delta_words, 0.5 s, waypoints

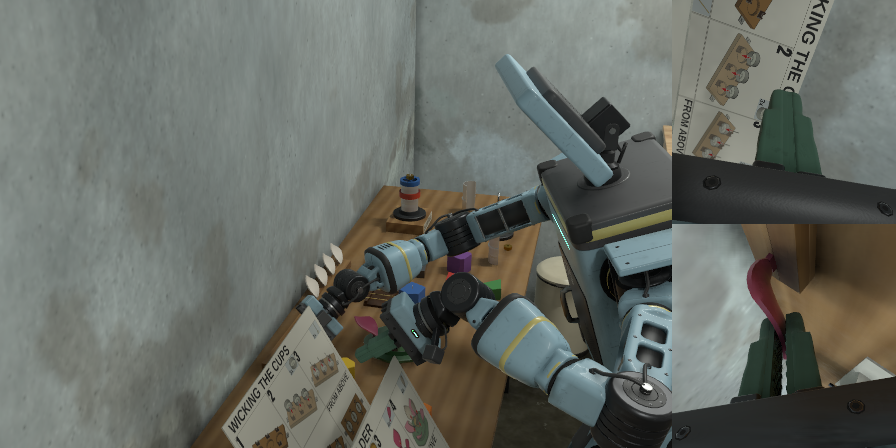R -133 1034 1630, -71 53 -46, 66 73 -17, 6. L 29 755 1165, -82 57 12, -56 -82 7, 0. Base. Camera 1096, -1 40 92, 100 2 0

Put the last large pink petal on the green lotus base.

R right 9 up 68 near 2 tipaway 1 ccw 5 close 6 L right 0 B500500500
